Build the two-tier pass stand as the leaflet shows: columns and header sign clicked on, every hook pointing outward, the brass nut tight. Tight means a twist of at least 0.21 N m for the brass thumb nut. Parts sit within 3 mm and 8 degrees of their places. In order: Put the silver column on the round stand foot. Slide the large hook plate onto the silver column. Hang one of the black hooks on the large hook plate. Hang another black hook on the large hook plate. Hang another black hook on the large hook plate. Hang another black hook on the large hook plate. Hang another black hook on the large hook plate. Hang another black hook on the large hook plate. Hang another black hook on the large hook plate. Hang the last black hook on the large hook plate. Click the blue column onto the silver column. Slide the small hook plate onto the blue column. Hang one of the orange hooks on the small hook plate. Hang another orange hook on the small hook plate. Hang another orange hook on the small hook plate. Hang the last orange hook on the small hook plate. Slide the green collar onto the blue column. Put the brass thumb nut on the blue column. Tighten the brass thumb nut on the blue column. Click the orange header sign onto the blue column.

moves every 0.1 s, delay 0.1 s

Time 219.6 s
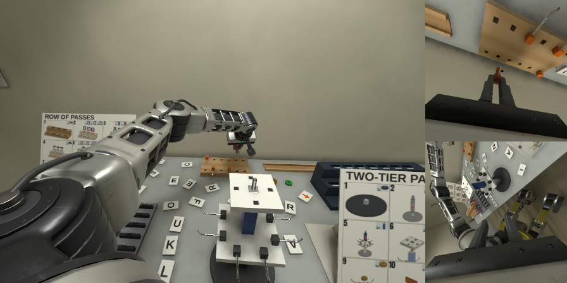C530 R563537252441571539559571461036e603513160 L525599416495582557401503487013e472538343 E548529

L501460462494478499500
L503462460495480500500e504478497
L505465458496481500500e508479497
L506466456497481500500
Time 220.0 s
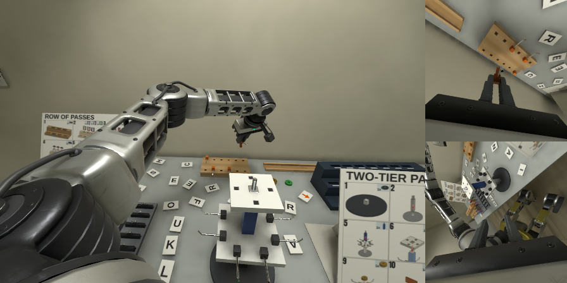C530 R564537252441571539559571461036e603513160 L526582400480586547409503458013e472529343 E548529

L506468454497482500500
L506469453497482501500
L505471452498482502500e513484494
L506472451499483502500e514476491
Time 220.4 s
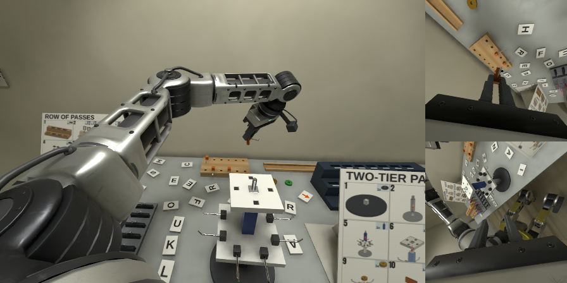C530 R564537252441571539559571461036e603513160 L528568380469588537424501435013e475522341 E548529

L505474450499483502500e514470488
L504475449499482502500e514467485
L503476448499482502500e514466482
L502477447500483503500e514465478
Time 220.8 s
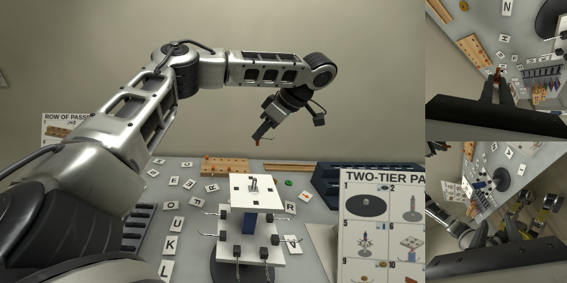C530 R563537252441571539559571461036e603513160 L530557359458587528443499418013e481510336 E548529

L500479446500483503500e513466476
L499481446501482503500e512474480
L496484446501481504500e510482484
L494487445501481505500e508483484
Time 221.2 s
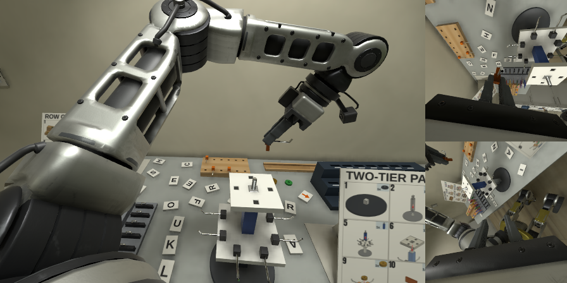C530 R563537252441571539559571461036e603513160 L530548336449584517465498406013e486496328 E548529

L491490445501482505500e506484485
L489494448502484505500e503487487
L489502459501488504500e502492492
L491509470500491503500
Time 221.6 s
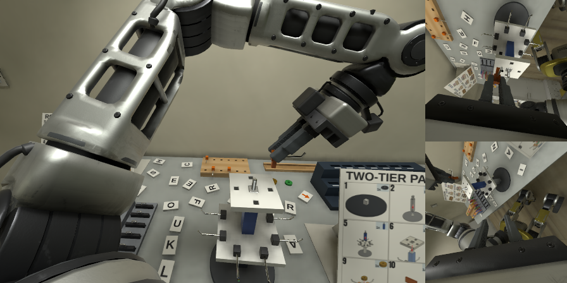C530 R564537252441571539559571461036e603513160 L526545314440580507489500401013e488489321 E548529

L495511483500495501500
L499511493500498500500
hold
L500502500
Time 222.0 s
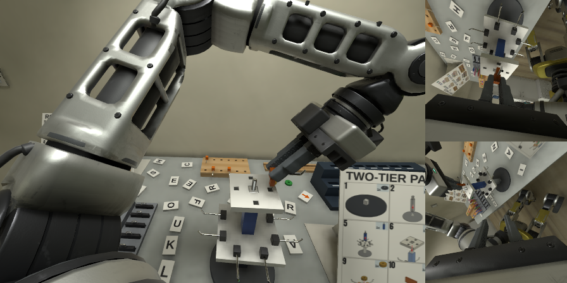C530 R564538252441571539559571461036e603513160 L524549308439579503495500400013e489489321 E548529

hold
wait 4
L500501501
L500502501
L500505500
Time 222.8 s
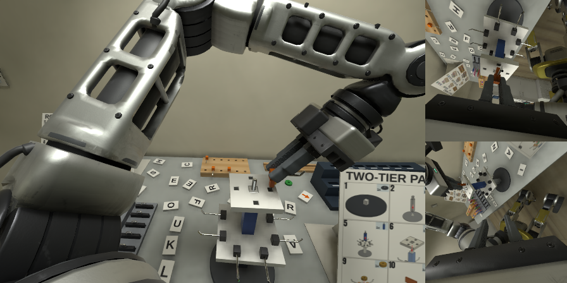C530 R564537252441571539559571461036e603513160 L524549308439579503495500400013e489489321 E548529

L500507500
L500508500
L500507500
L500505500
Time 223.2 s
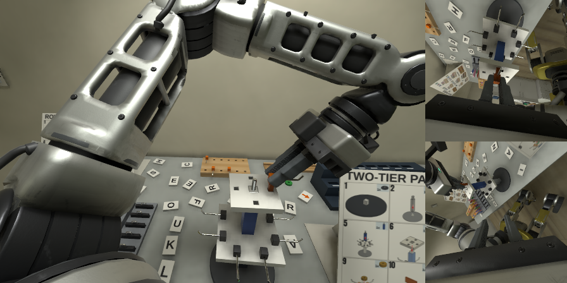C530 R564537252441571539559571461036e603513160 L524552308439579503495500400013e489490321 E548529

hold
hold
hold
L500504500
L500509500
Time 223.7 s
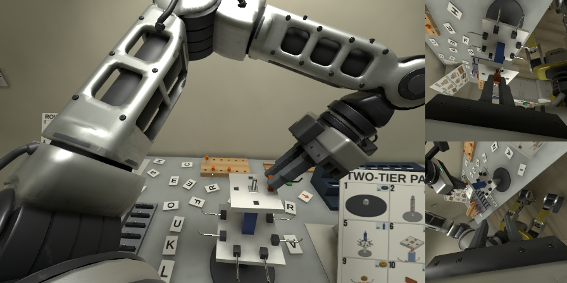C530 R564537252441571539559571461036e603513160 L524553308439579503495500400013e489491322 E548529

L500509500
L500505500
hold
hold
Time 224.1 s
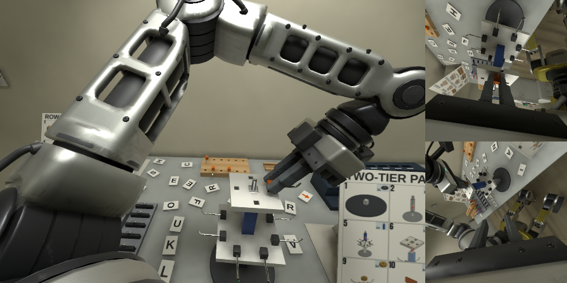C530 R564537252441571539559571461036e603513160 L524556308439579503495500400013e490492323 E548529

L500501500500500500514
L500501500500500500513
hold
hold
